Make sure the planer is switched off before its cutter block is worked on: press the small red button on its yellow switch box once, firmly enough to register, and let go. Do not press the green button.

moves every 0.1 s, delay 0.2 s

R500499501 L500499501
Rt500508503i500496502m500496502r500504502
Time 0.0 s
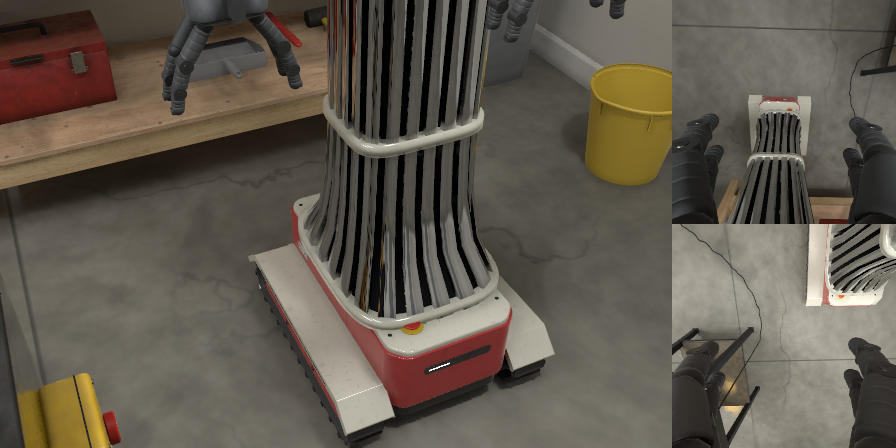C539 R463615458500600500591500542126t518426647i518574647m482574647r482426647e405504482 L559596465500600500409500458126t518574647i518426647m482426647r482574647e631555500

Rt500537510i500481507m500481507r500519507
Rt500569507i500458510m500458510r500542510
Rt500591489i500447507m500447507r500553507
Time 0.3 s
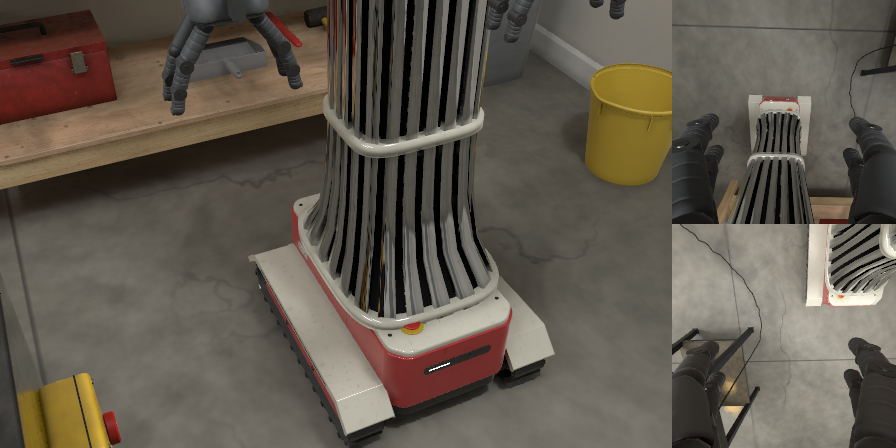C539 R463615458500600500591500542126t518428647i518573647m482573647r482427647e404504482 L559596465500600500409500458126t518574647i518426647m482426647r482574647e631555500

Rt500578476i500451502m500451502r500549502
Rt500545479i500470499m500470499r500530499
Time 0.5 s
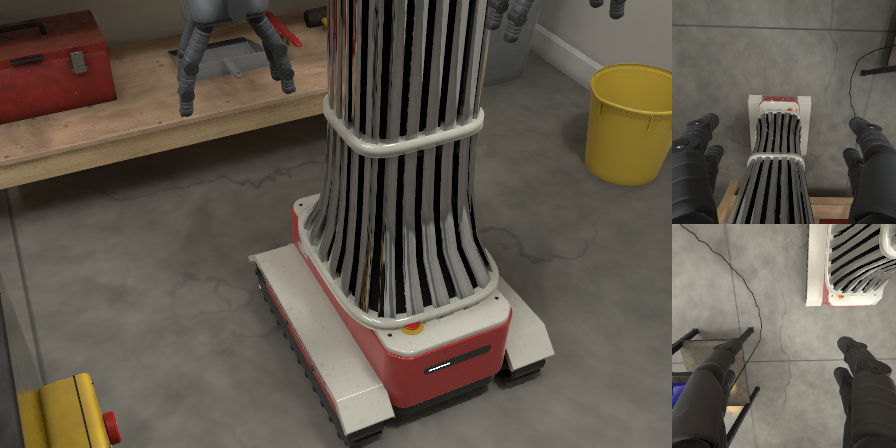C539 R463615458500600500591500542080t518461657i518557653m482557653r482443653e404504482 L559596465500600500409500458126t518574647i518426647m482426647r482574647e631555500

Ri500489499m500494500r500506500
Rt499515489i500481497m500498499r500502499
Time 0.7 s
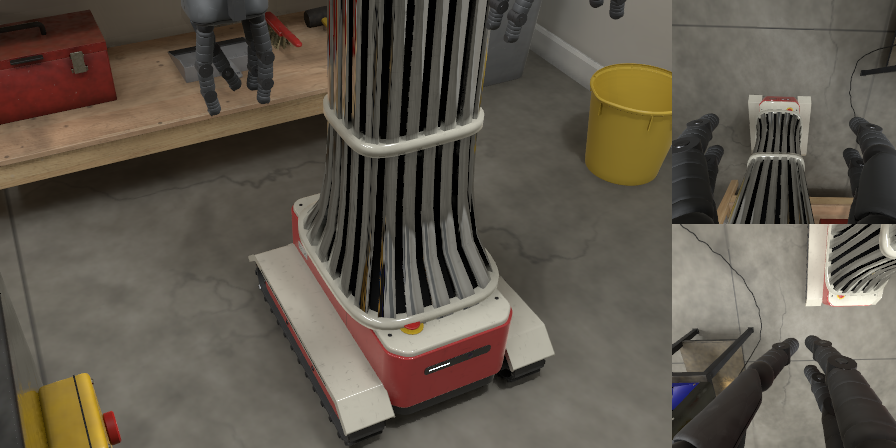C539 R463615458500600500591500542000t518518646i518527657m482524657r482476657e404504482 L559596465500600500409500458126t518574647i518426647m482426647r482574647e631555500

Rt496506496i500474489m500495492r500505492
Rt488489503i500474471m500492474r500508474
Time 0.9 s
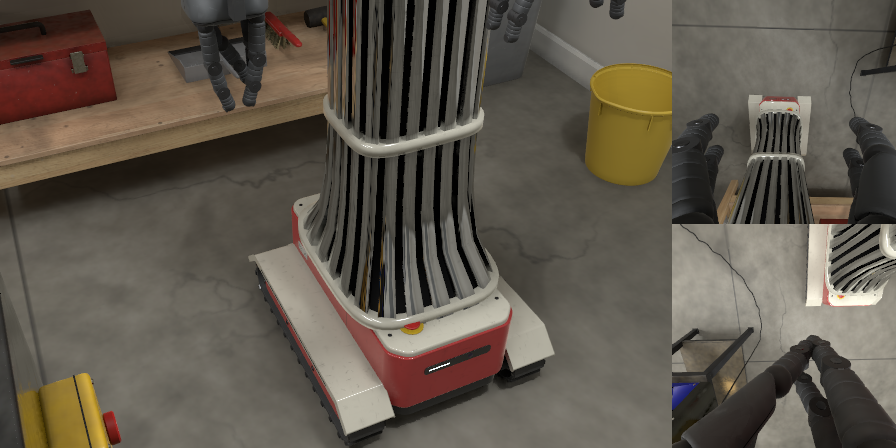C539 R463615458500600500591500542000t518523644i518532658m482513656r482487656e404504482 L559596465500600500409500458126t518574647i518426647m482426647r482574647e631555500

Rt484480503i500478456m500499458r500501458
Rt487480503i500483457m500504463r500496463
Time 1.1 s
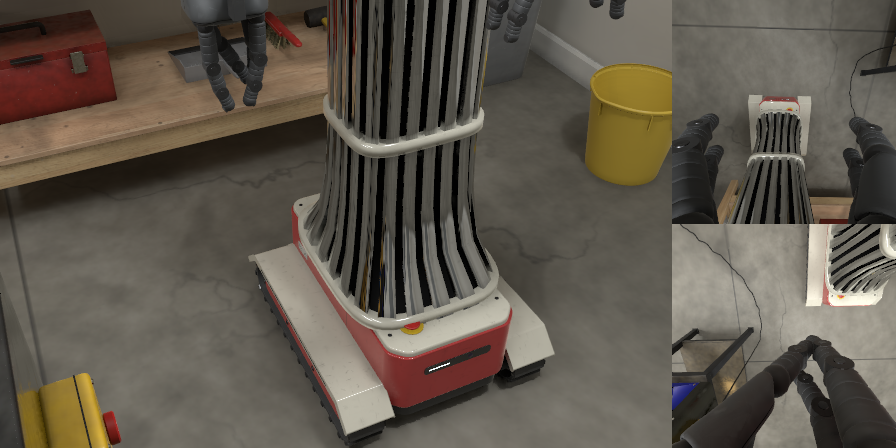C539 R463615458500600500591500542000t517522644i518530657m482511654r482489654e404504482 L559596465500600500409500458126t518574647i518426647m482426647r482574647e631555500

Rt494488501i500491471m500501476r500499476
Rt497495500i500503490m500502493r500498493
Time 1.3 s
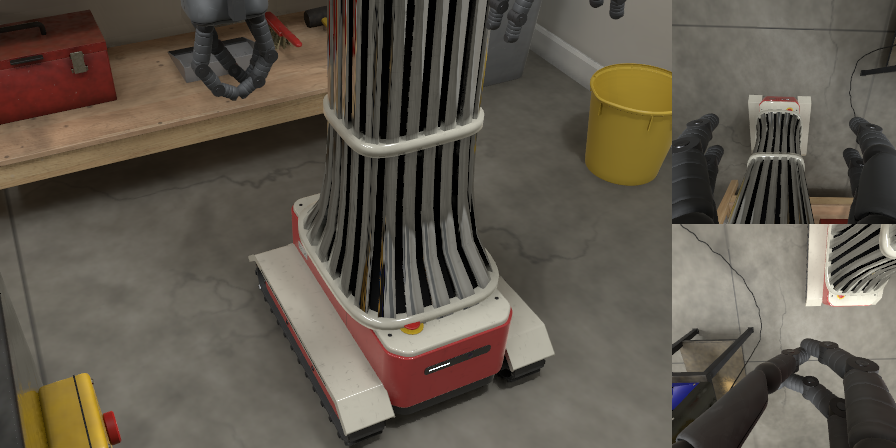C539 R463615458500600500591500542000t504509647i518510627m482507625r482493625e404504482 L559596465500600500409500458126t518574647i518426647m482426647r482574647e631555500

Rt498497499i500503497m500503497r500497497
Rt499497500m500501497r500499497
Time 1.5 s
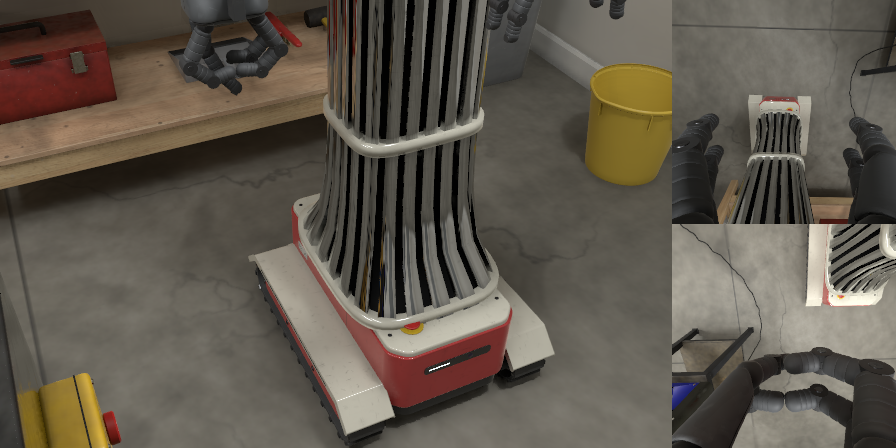C539 R463615458500600500591500542000t502503647i518508612m482508612r482492612e404504482 L559596465500600500409500458126t518574647i518426647m482426647r482574647e631555500

R500499496498502500500t500499500i500501499m500502498r500498498
R500501490495506500500m500501499r500499499
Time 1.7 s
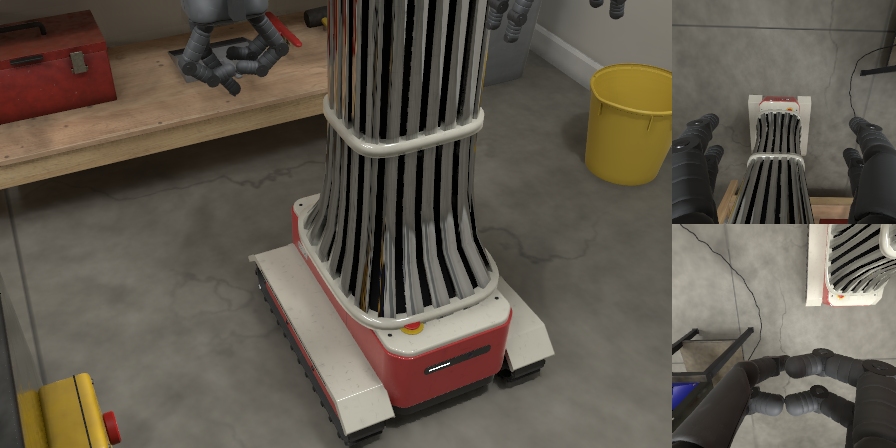C539 R463615458500600500591500542000t500501647i518510609m482509611r482491611e404504482 L559596465500600500409500458126t518574647i518426647m482426647r482574647e631555500

R499504484491510499500
R499507479488513499500
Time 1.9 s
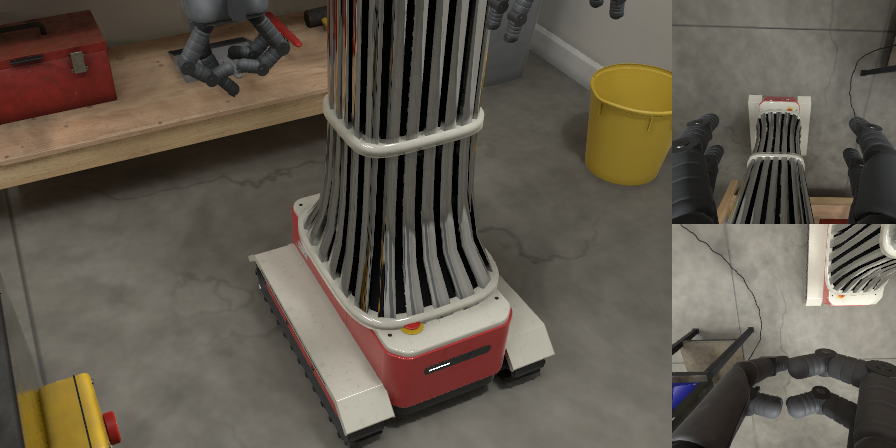C539 R463615457500600499591501541000t500500647i518511609m482510608r482490609e404504482 L559596465500600500409500458126t518574647i518426647m482426647r482574647e631555500

R500508477487514500500
R501508476486515500500
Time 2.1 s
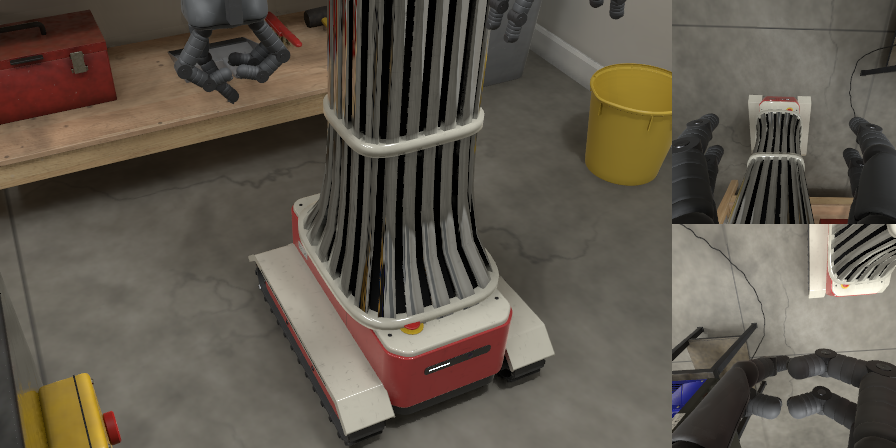C539 R463617454500600494594502534000t500500647i518511608m482511608r482489608e404506482 L559596465500600500409500458126t518574647i518426647m482426647r482574647e631555500

R501508476486515499500
R501508475486516499500
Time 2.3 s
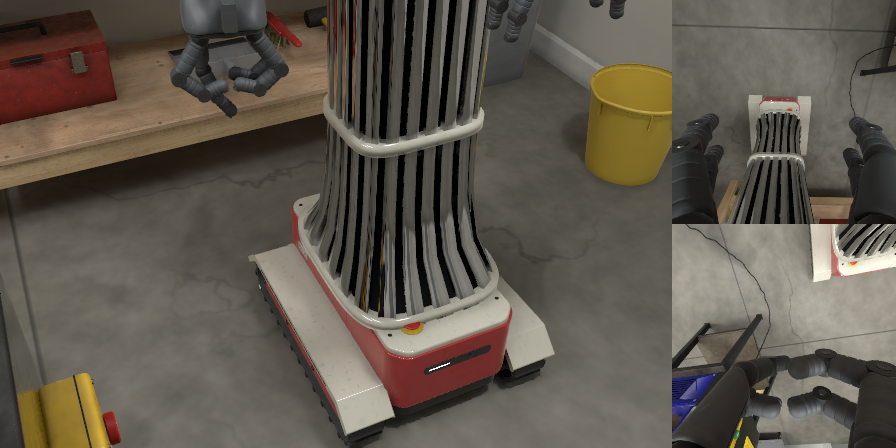C539 R463619449499599484597505524000t500500647i518511608m482511608r482489608e402511481 L559596465500600500409500458126t518574647i518426647m482426647r482574647e631555500

R501508476487515500500
R501509476487515500500
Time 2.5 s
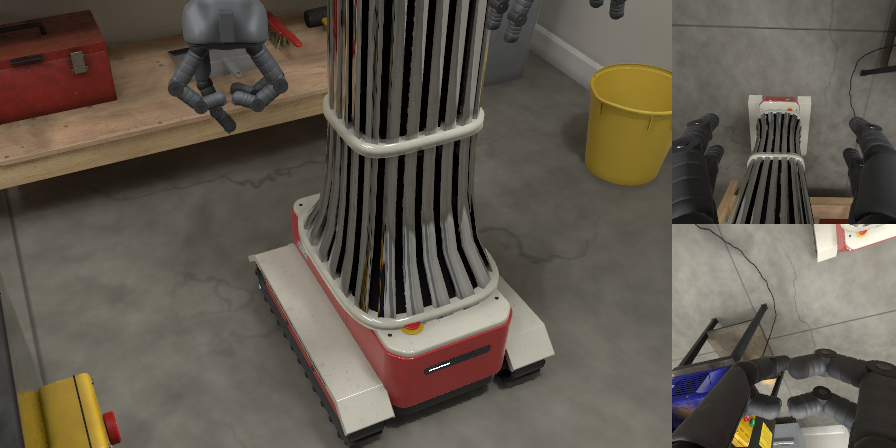C539 R464621443497597475599506513000t500500647i518511608m482511608r482489608e400518480 L560596465500600500409500458126t518574647i518426647m482426647r482574647e631555500

R501509476486515499500
R501508476486515499500
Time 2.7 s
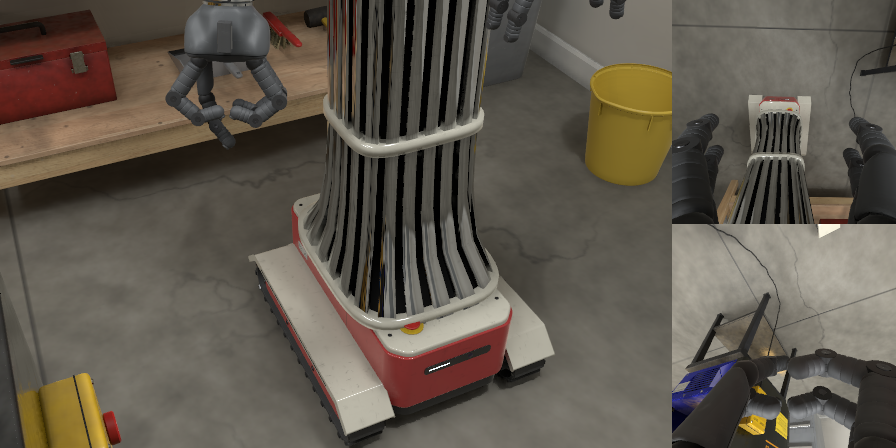C539 R464622438494594467600506502000t500500647i518511608m482511608r482489608e398528479 L559596465500600500409500458126t518574647i518426647m482426647r482574647e631555500

R500508476486515500500
R501509476486515500500
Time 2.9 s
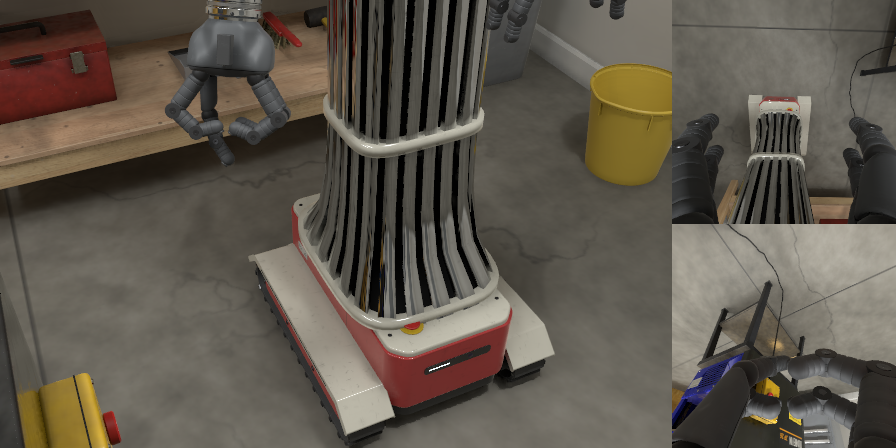C539 R464625432491591459599505490000t500500647i518511608m482511608r482489608e396541480 L559596465500600500409500458126t518574647i518426647m482426647r482574647e631555500

R501509475486515500500
R502508475486515500500
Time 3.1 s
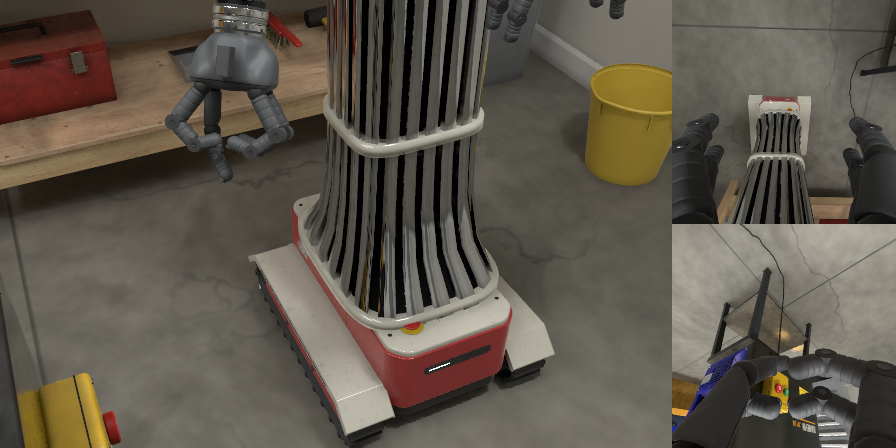C539 R464626427487587452598503479000t500500647i518511608m482511608r482489608e396557483 L559596465500600500409500458126t518574647i518426647m482426647r482574647e631555500

R502508476486515500500
R502509476486515500500
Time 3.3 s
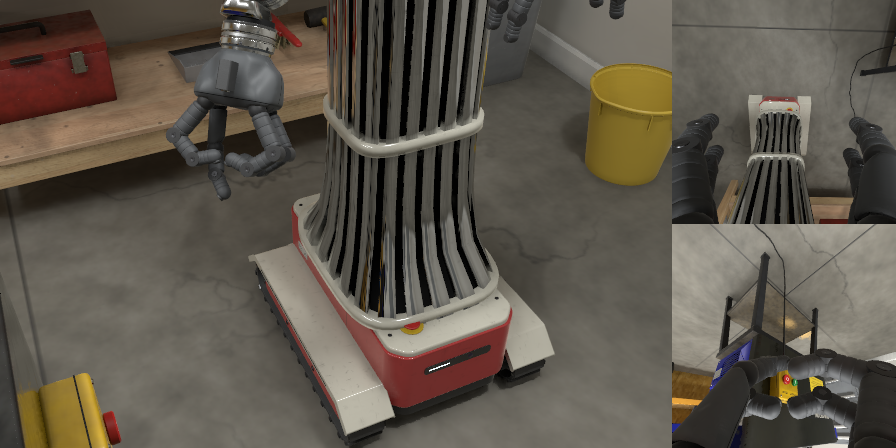C539 R464629422481582446595500468000t500500647i518511608m482511608r482489608e399570484 L559596465500600500409500458126t518574647i518426647m482426647r482574647e631555500

R502509475486515500500
R502509474486515500500
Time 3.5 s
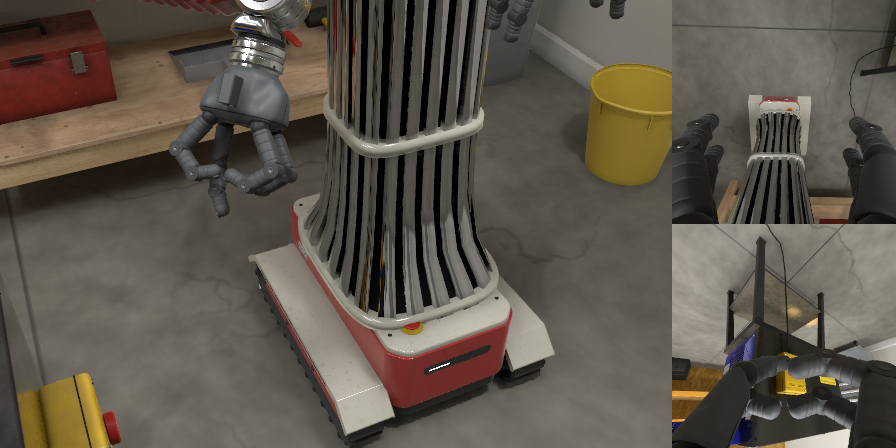C539 R464630416475576440591497458000t500500647i518511608m482511608r482489608e404580485 L559596465500600500409500458126t518574647i518426647m482426647r482574647e631555500

R502509474486515500500
R501509475486515500500
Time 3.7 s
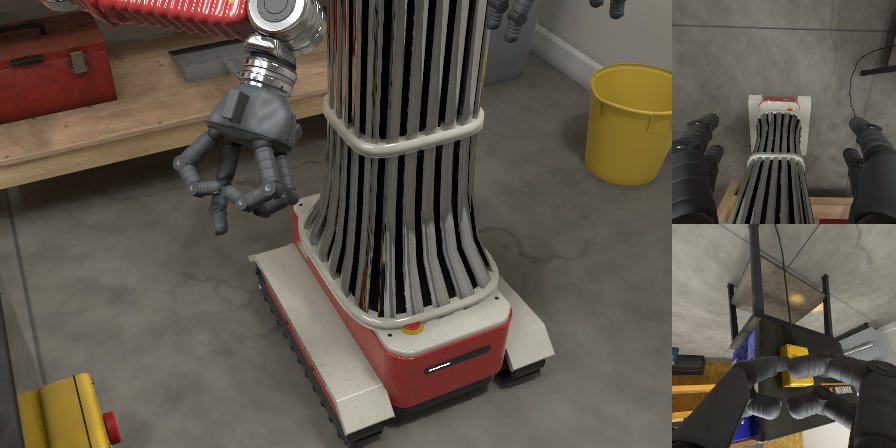C539 R464633411468571437585492449000t500500647i518511608m482511608r482489608e409588485 L559596465500600500409500458126t518574647i518426647m482426647r482574647e631555500

R502509475486514500500
R502509475487514500500
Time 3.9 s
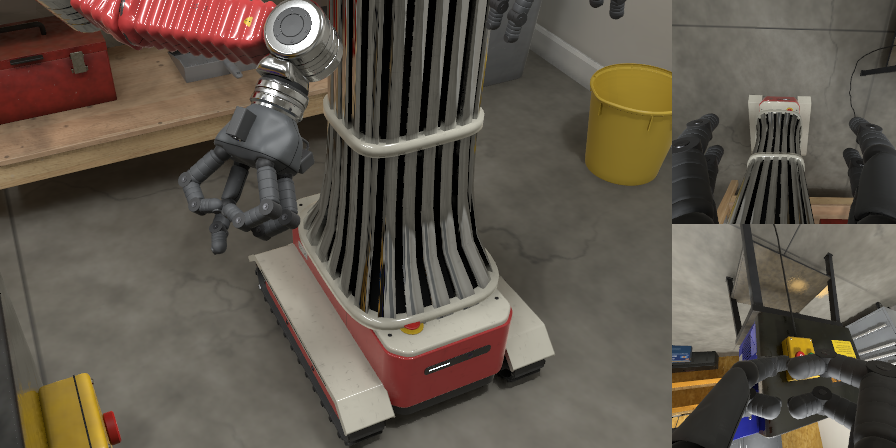C539 R464635405461564434579487440000t500500647i518511608m482511608r482489608e415595484 L559596465500600500409500458126t518574647i518426647m482426647r482574647e631555500

R501509475487515499500
R501509474486515499500
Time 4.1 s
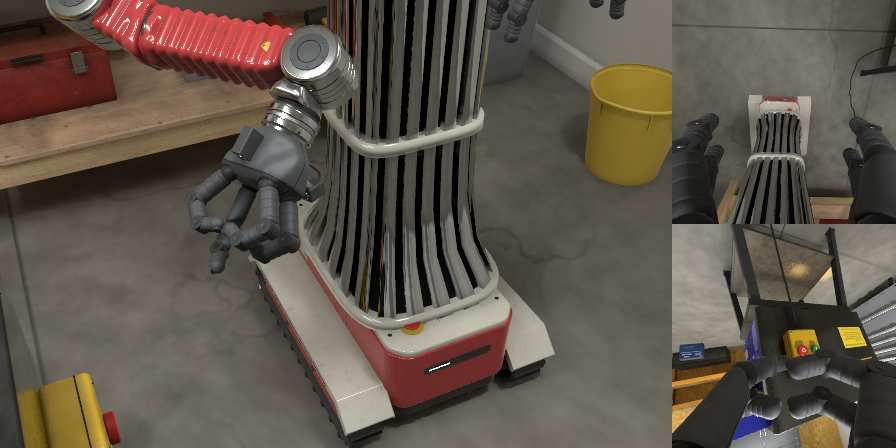C539 R464637400454558432572480434000t500500647i518511608m482511608r482489608e422600483 L559596465500600500409500458126t518574647i518426647m482426647r482574647e631555500

R501508474486514500500
R502508474486514500500
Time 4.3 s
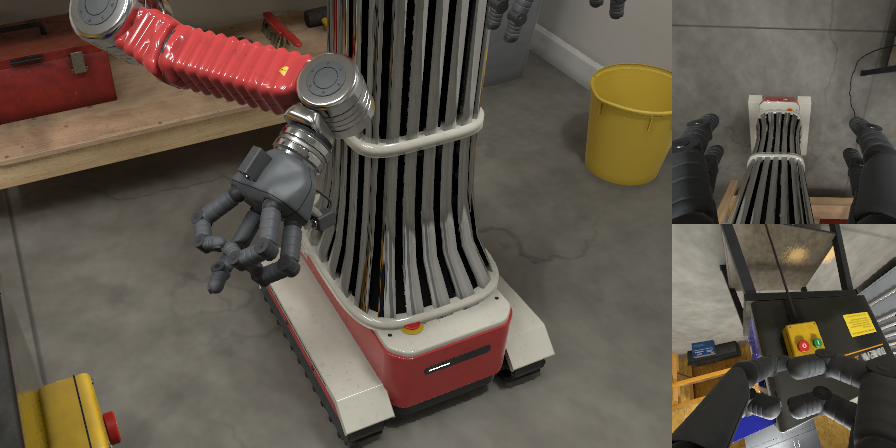C539 R464639395447552433565474428000t500500647i518511608m482511608r482489608e429605481 L559596465500600500409500458126t518574647i518426647m482426647r482574647e631555500

R502508474487515499500
R501509474487515499500
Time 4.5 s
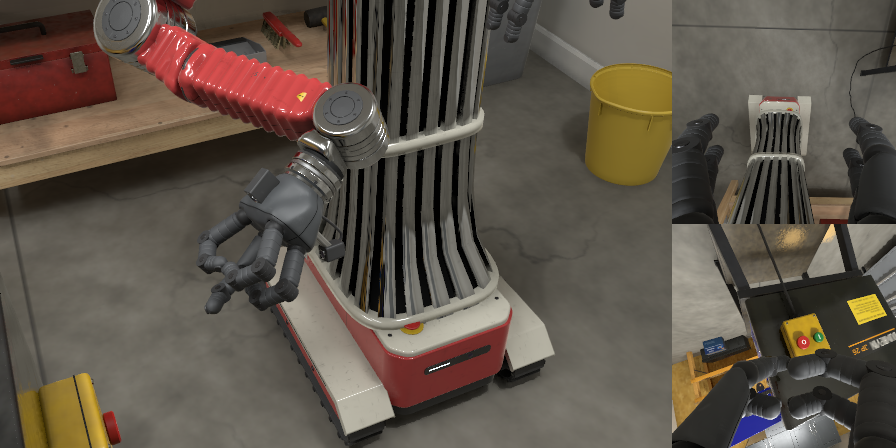C539 R465641389440545434557466425000t500500647i518511608m482511608r482489608e436608479 L559596465500600500409500458126t518574647i518426647m482426647r482574647e631555500

R501508477488513500500
R501506481490510500500
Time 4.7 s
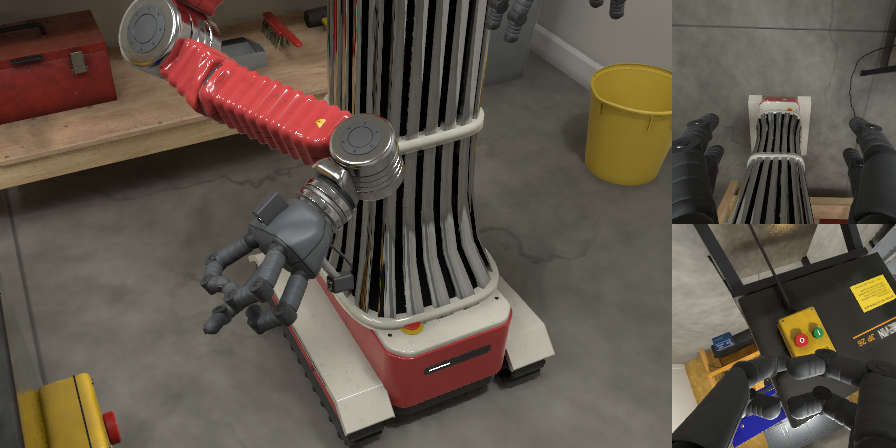C539 R465643384433539437548459423000t500500647i518511608m482511608r482489608e445610476 L559596465500600500409500458126t518574647i518426647m482426647r482574647e631555500

R500502488493506499500
R500500495497503499500
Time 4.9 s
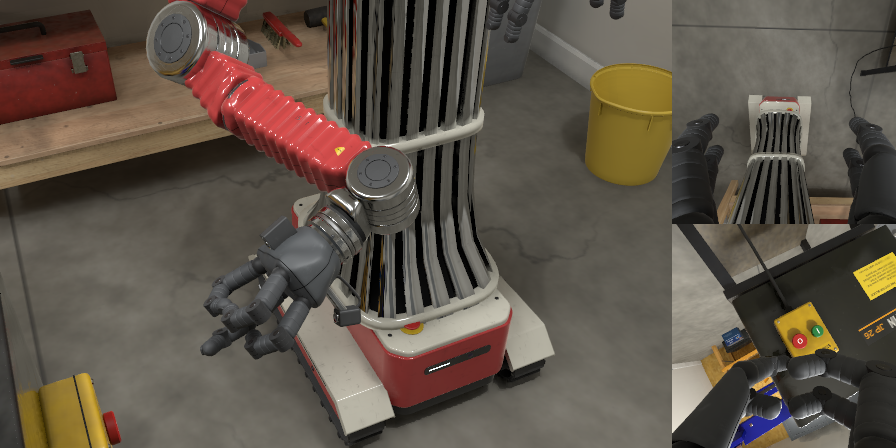C539 R465645379427534441540452422000t500500647i518511608m482511608r482489608e453611473 L560596465500600500409500458126t518574647i518426647m482426647r482574647e631555500

hold
hold
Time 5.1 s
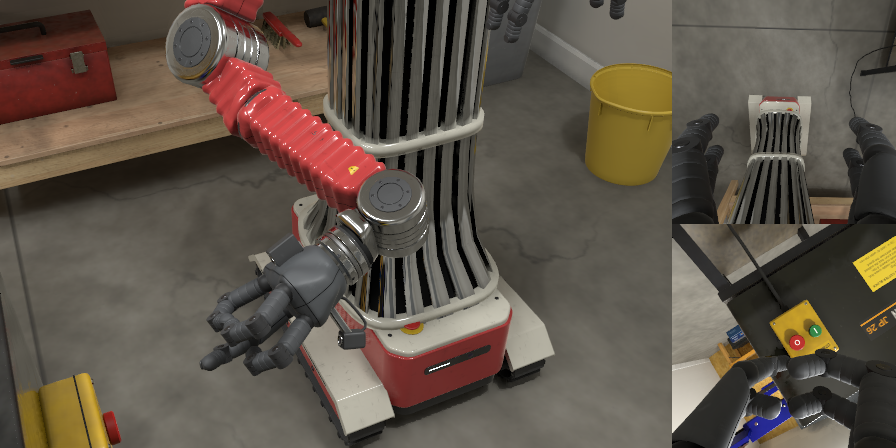C539 R465646375423531443536447423000t500500647i518511608m482511608r482489608e459611471 L560596465500600500409500458126t518574647i518426647m482426647r482574647e631555500

hold
hold
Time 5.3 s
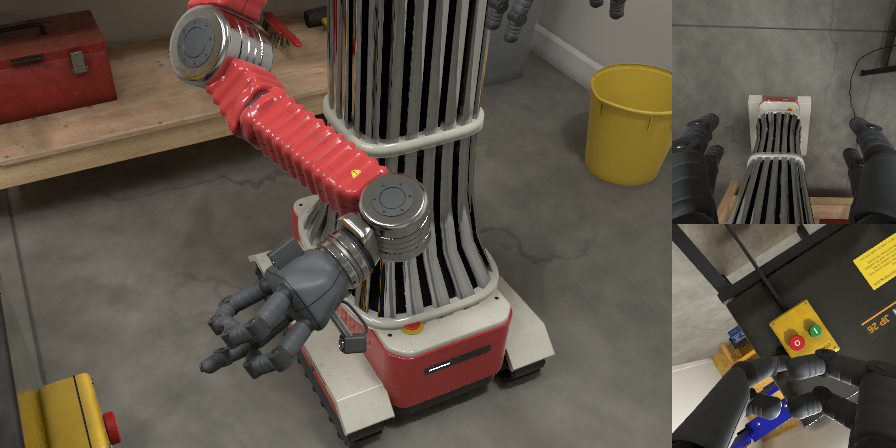C539 R465646375423531444535447423000t500500647i518511608m482511608r482489608e459611470 L559596465500600500409500458126t518574647i518426647m482426647r482574647e631555500

R499497501
R498496501
hold
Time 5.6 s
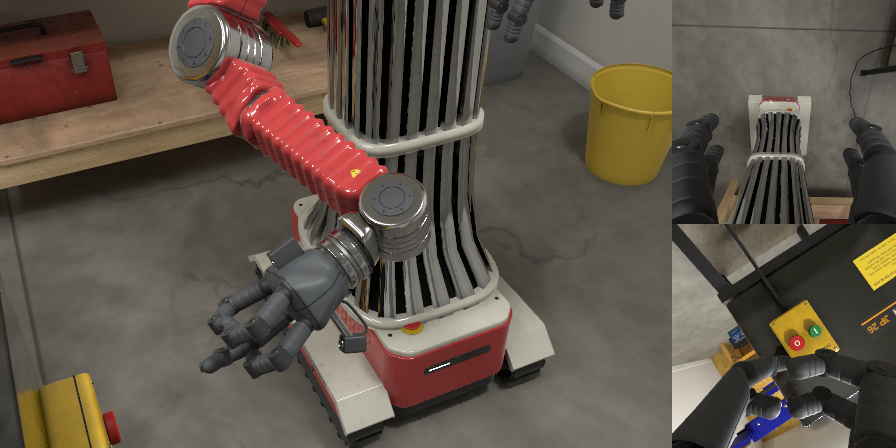C539 R465646375423531444535447423000t500500647i518511608m482511608r482489608e459611470 L559596465500600500409500458126t518574647i518426647m482426647r482574647e631555500

hold
hold
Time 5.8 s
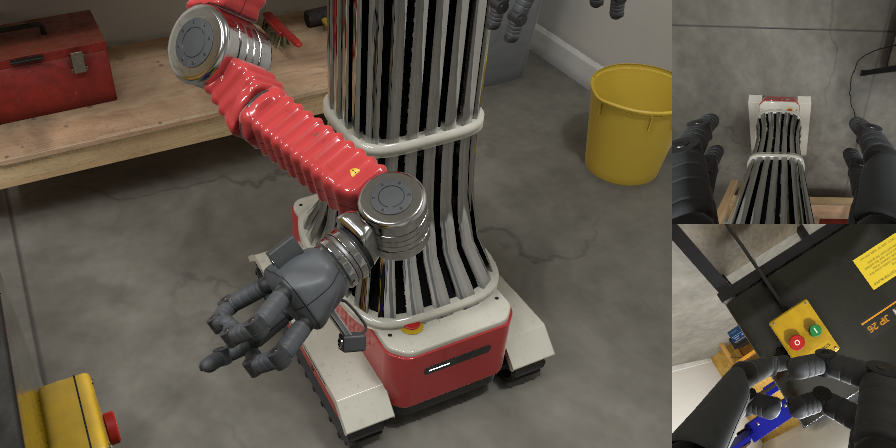C539 R465646375423531444535447423000t500500647i518511608m482511608r482489608e458611471 L560596465500600500409500458126t518574647i518426647m482426647r482574647e631555500

R491500489
R480501478
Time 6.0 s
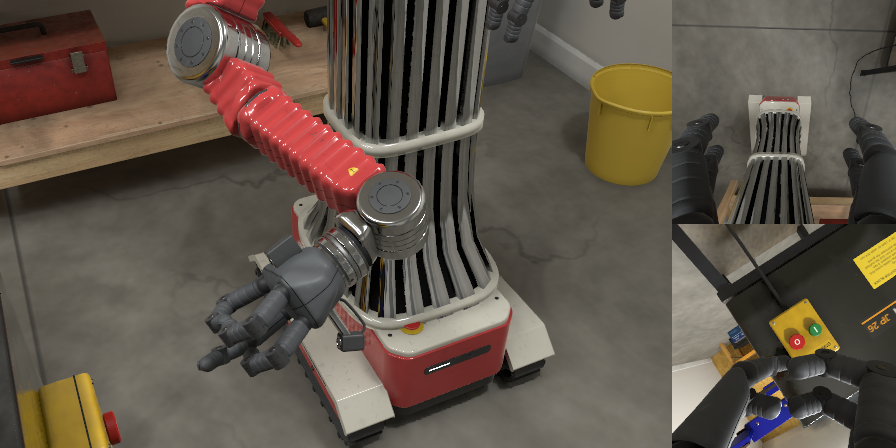C539 R465645375423531444535447423000t500500647i518511608m482511608r482489608e458610471 L559596465500600500409500458126t518574647i518426647m482426647r482574647e631555500

R472501472e498487485
R471501473
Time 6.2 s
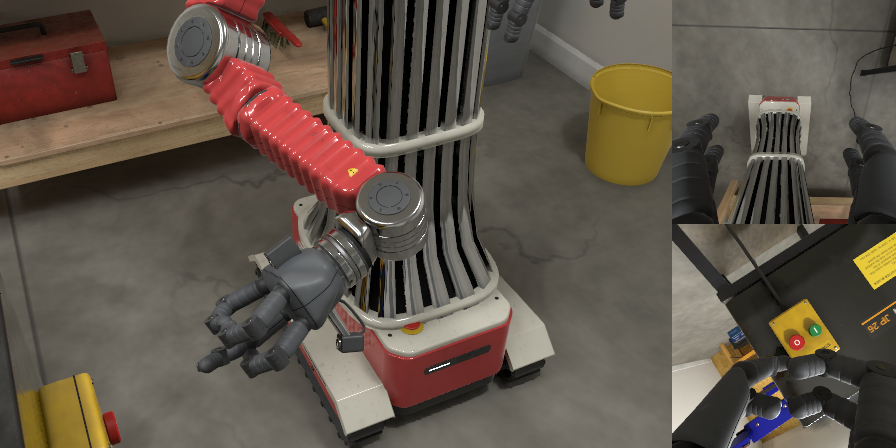C539 R464646374424531444535447423000t500500647i518511608m482511608r482489608e458610470 L560596465500600500409500458126t518574647i518426647m482426647r482574647e631555500

R473500478
R478499485
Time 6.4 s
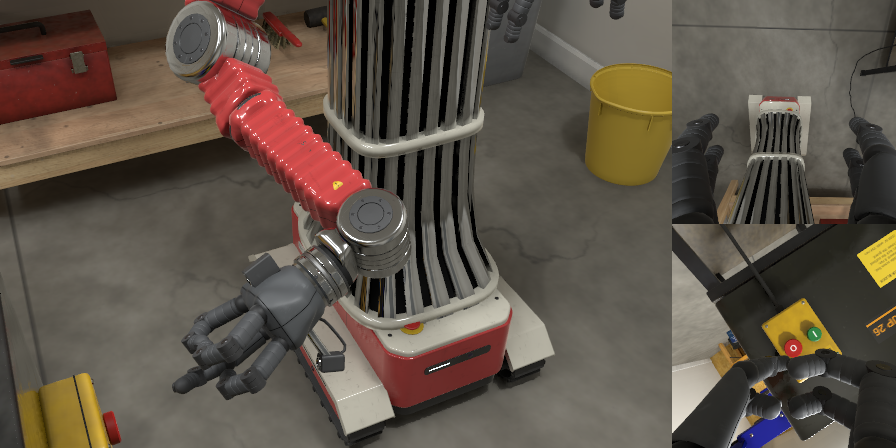C539 R458647368423531444535447423000t500500647i518511608m482511608r482489608e458608467 L559596465500600500409500458126t518574647i518426647m482426647r482574647e631555500

R482499490
R486498493
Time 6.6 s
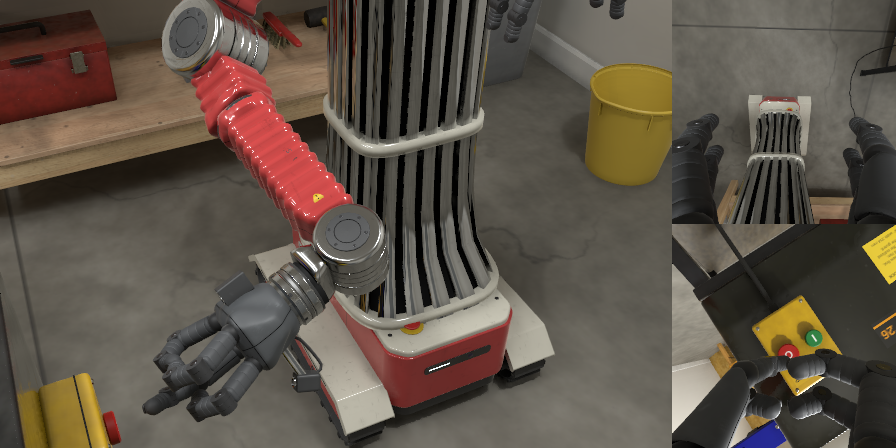C539 R452647363423531444535447423000t500500647i518511608m482511608r482489608e458605464 L559596465500600500409500458126t518574647i518426647m482426647r482574647e631555500

R489498496
R489497496
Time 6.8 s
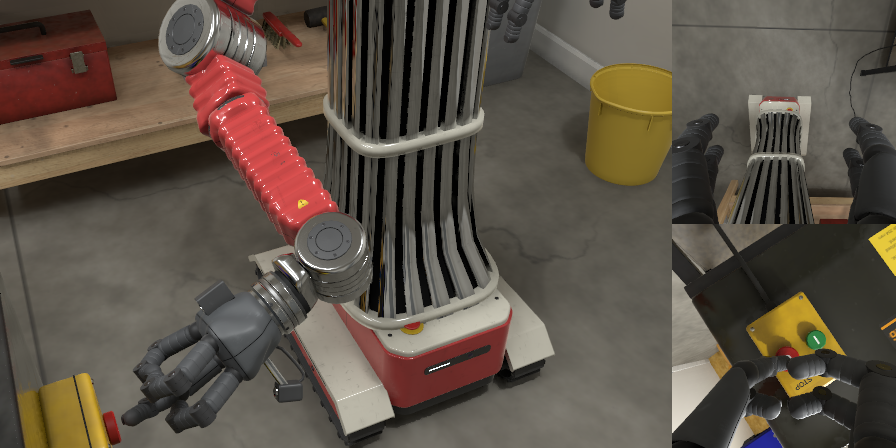C539 R448647360423531444535447423000t500500647i518511608m482511608r482489608e458604463 L559596465500600500409500458126t518574647i518426647m482426647r482574647e631555500

R491497497 L499498500
R491497497
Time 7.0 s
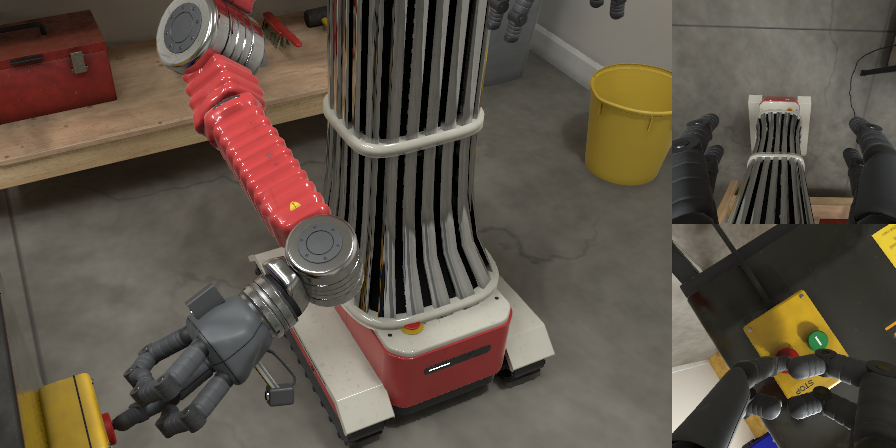C539 R447647360424531444535447423000t500500647i518511608m482511608r482489608e457604463 L560596465500600500409500458126t518574647i518426647m482426647r482574647e631555500

hold
Rt500498501
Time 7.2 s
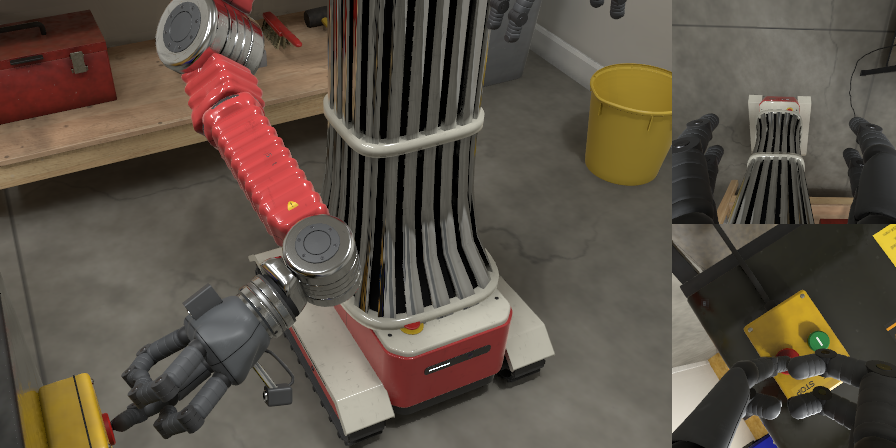C539 R447647360424532444535447423000t500501646i518511608m482511608r482489608e457604463 L560596465500600500409500458126t518574647i518426647m482426647r482574647e631555500

R493496497
R501496501t500497502
R512496506
R526494516t500498502
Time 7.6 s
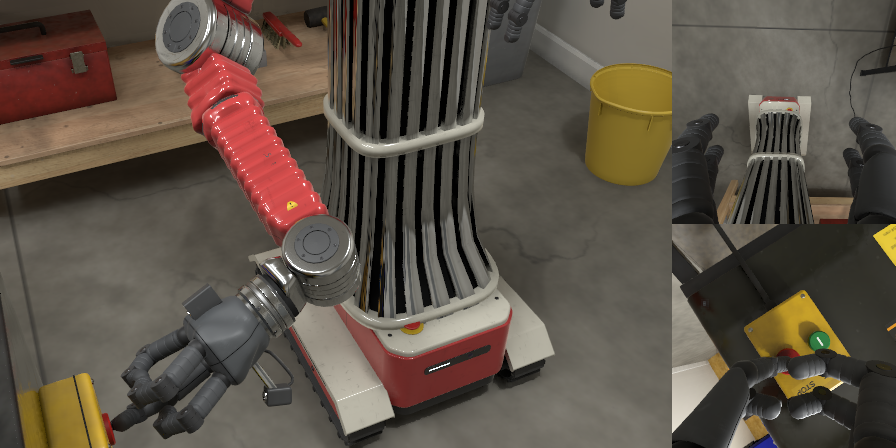C539 R446647360424532443535447423000t500501646i518511608m482511608r482489608e457604463 L560596465500600500409500458126t518574647i518426647m482426647r482574647e631555500

R538491523t500499501
R542489526t500501499
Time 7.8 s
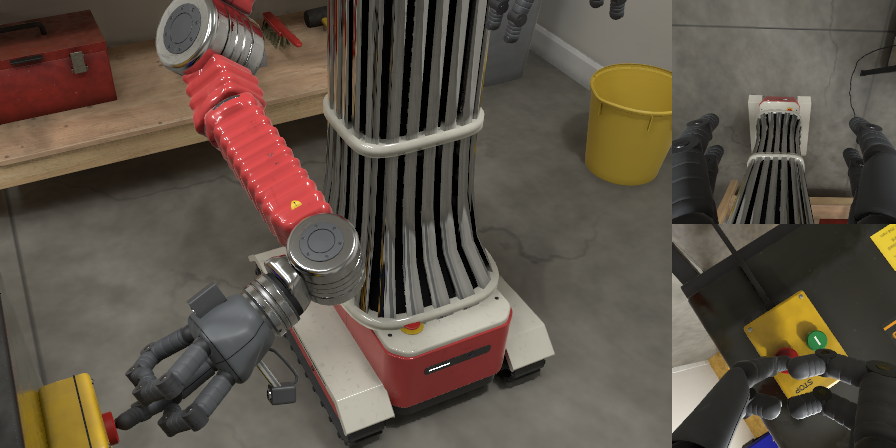C539 R448647360424531444535447423000t500500647i518511608m482511608r482489608e457604463 L559596465500600500409500458126t518574647i518426647m482426647r482574647e631555500

R542489526
R536490523t500501499e510506504
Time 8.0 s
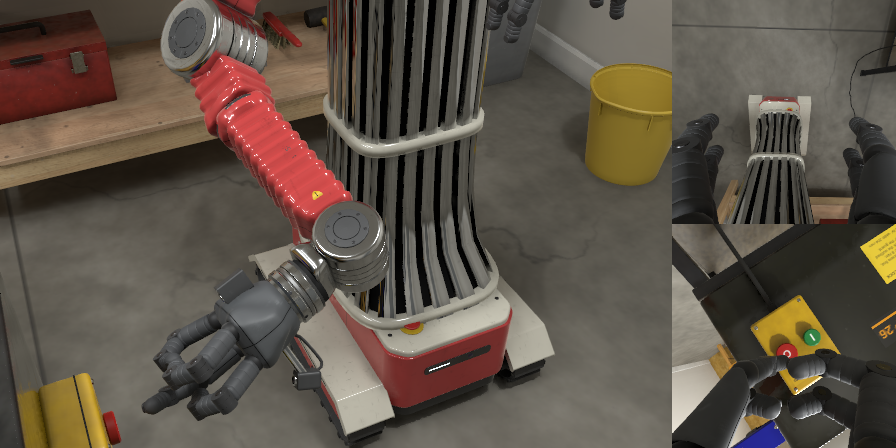C539 R456646365424531443535447423000t500499648i518511608m482511608r482489608e458606465 L559596465500600500409500458126t518574647i518426647m482426647r482574647e631555500

R527492518
R515494510
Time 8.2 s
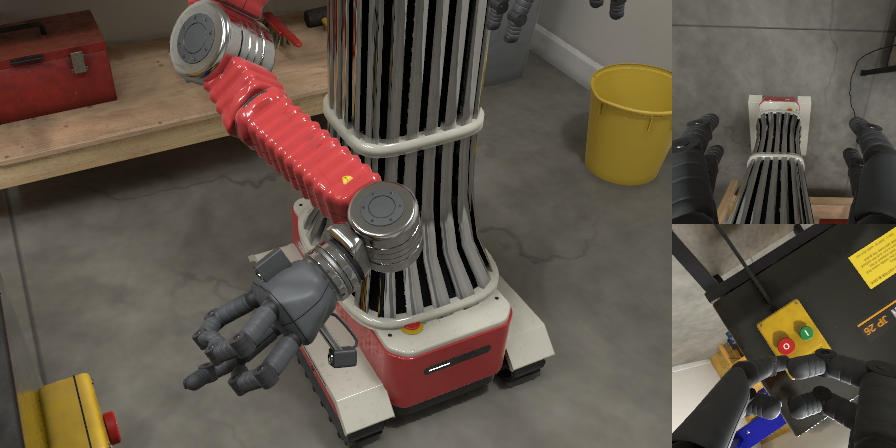C539 R465644370424531443535447423000t500500647i518511608m482511608r482489608e461608467 L559596465500600500409500458126t518574647i518426647m482426647r482574647e631555500

R506497504
hold
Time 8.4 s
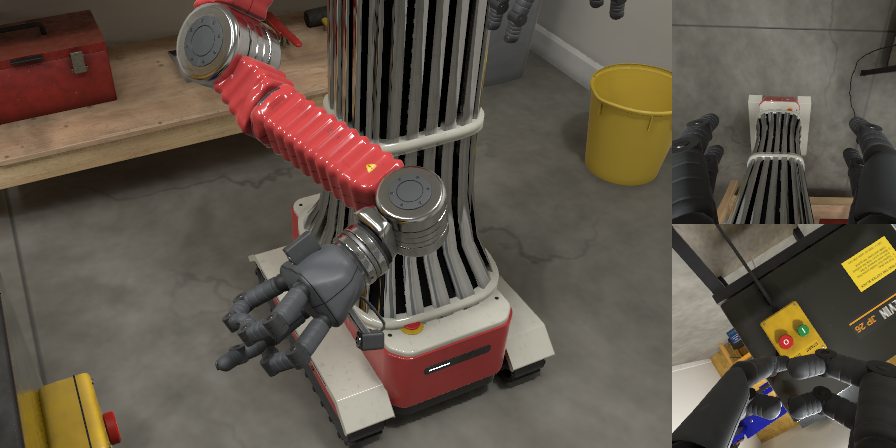C539 R471642374424531443535447423000t500500647i518511608m482511608r482489608e462609468 L559596465500600500409500458126t518574647i518426647m482426647r482574647e631555500

hold
hold
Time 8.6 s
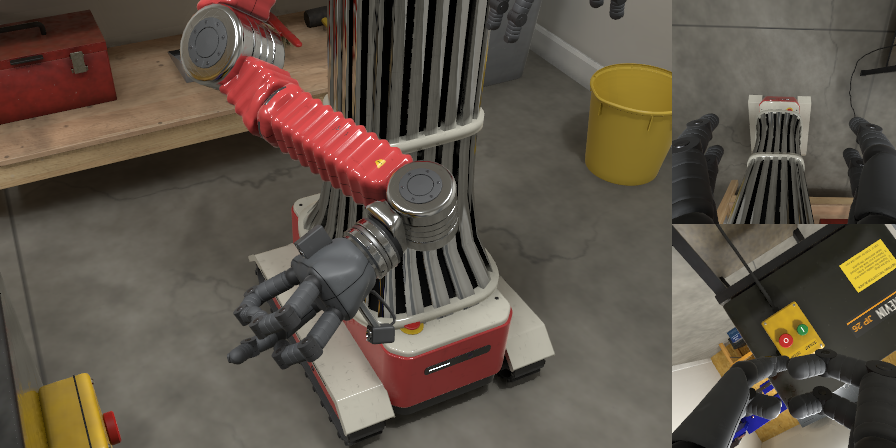C539 R472642375424531444535447423000t500500647i518511608m482511608r482489608e463609468 L559596465500600500409500458126t518574647i518426647m482426647r482574647e631555500

hold
hold
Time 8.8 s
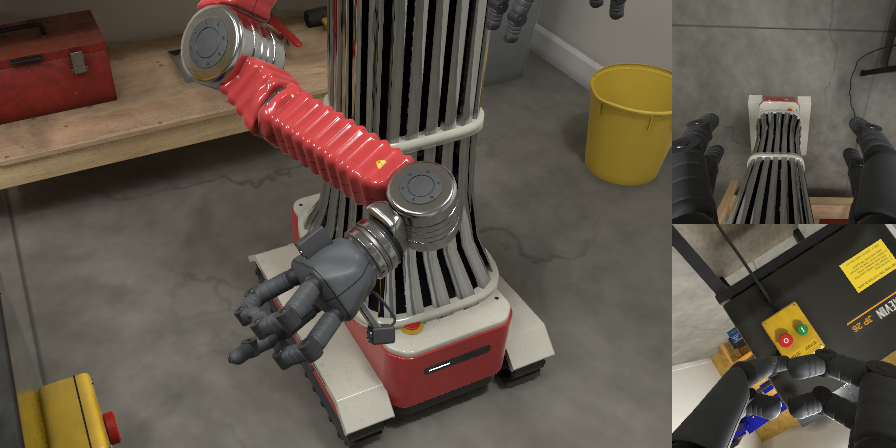C539 R472642375424531444535447423000t500500647i518511608m482511608r482489608e463609468 L559596465500600500409500458126t518574647i518426647m482426647r482574647e631555500

hold
hold
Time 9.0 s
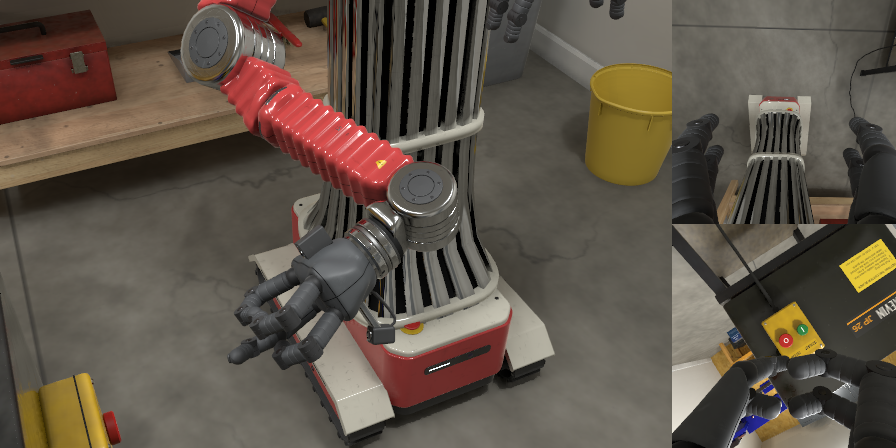C539 R472642375423531444535447423000t500500647i518511608m482511608r482489608e463609468 L559596465500600500409500458126t518574647i518426647m482426647r482574647e631555500

hold
hold
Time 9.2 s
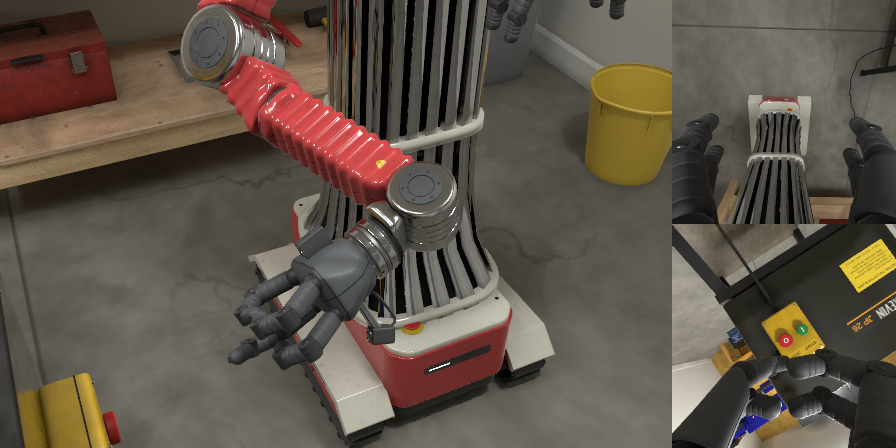C539 R472642375423531444535447423000t500500647i518511608m482511608r482489608e463609468 L559596465500600500409500458126t518574647i518426647m482426647r482574647e631555500

hold
hold
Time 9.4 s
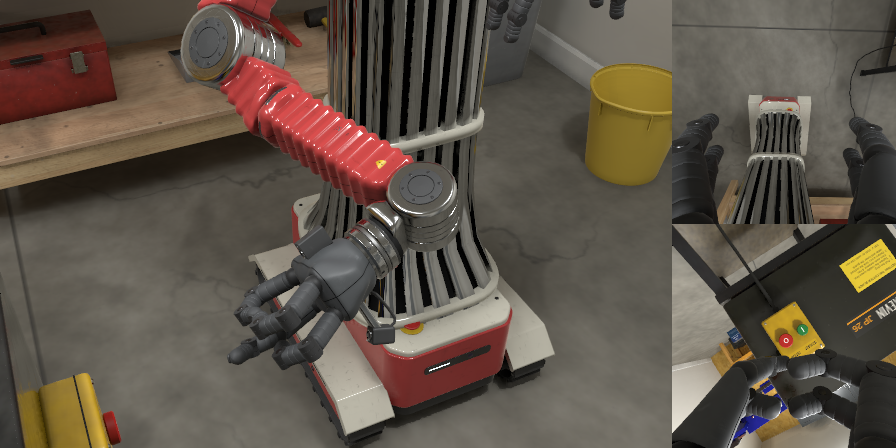C539 R472642375423531444535447423000t500500647i518511608m482511608r482489608e463609468 L559596465500600500409500458126t518574647i518426647m482426647r482574647e631555500

done
